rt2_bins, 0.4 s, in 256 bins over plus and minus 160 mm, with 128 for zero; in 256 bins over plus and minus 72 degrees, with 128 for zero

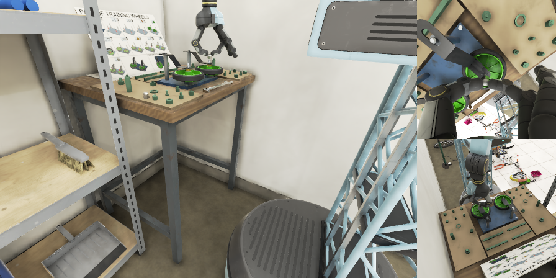R 596 -255 909, -4 -3 -100, -75 -66 5, 8, tips 0 -18 158, 30 106 170, 0 13 160, -30 107 171. Base. Camera 149 586 1012, 40 -78 -49, -88 -48 3

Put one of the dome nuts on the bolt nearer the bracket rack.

0 128 128 127 128 128 128 255 128 128 128 128 128 128 128 128 128 128 128 128 128 128 128
